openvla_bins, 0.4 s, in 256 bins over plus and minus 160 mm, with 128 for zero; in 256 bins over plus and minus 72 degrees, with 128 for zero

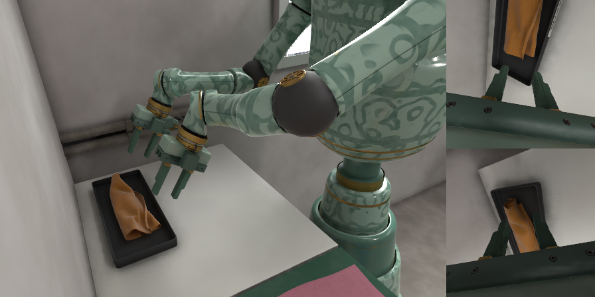R -236 6 937, -44 87 21, 78 26 57, 40. L -129 96 756, -44 88 20, 78 26 56, 40. Base. Camera 548, -4 -88 -48

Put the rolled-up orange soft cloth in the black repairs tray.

148 100 134 128 128 128 92 151 108 120 128 128 128 92 128 128 128
